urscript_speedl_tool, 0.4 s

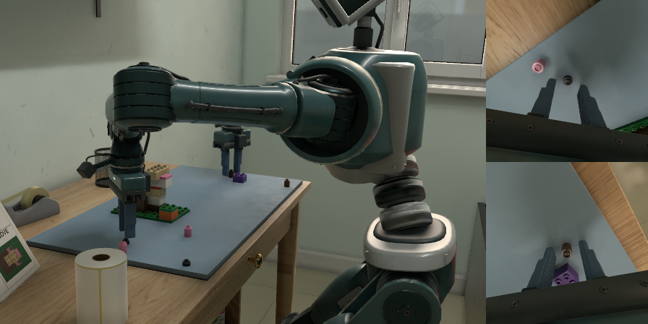R -20 417 1625, 0 100 0, 70 0 71, 36. L -220 404 1078, 0 100 -1, -43 0 90, 34. Base. Camera 449, 1 23 97, 100 -4 0

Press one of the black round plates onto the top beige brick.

speedl(in_tool([0.000, 0.000, 0.000, 0.00, 0.00, 0.00]), a=5) # right
rq_move(172) # right
speedl(in_tool([0.001, -0.002, 0.009, 0.00, 0.00, 0.00]), a=5) # left
rq_move(177) # left
set_base([0.000, 0.000, 0.000])
